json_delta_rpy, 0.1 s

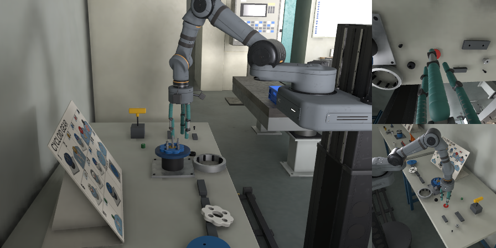R 480 -269 63, -1 0 -100, 69 -72 -1, 52. Base. Camera 559 1097 532, -7 -95 -30, -100 7 2

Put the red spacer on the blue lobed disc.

{"arm": {"position": {"x": 0.2, "y": -0.4, "z": -8.3}, "rotation": {"roll": -0.3, "pitch": -0.2, "yaw": 0.6}}}
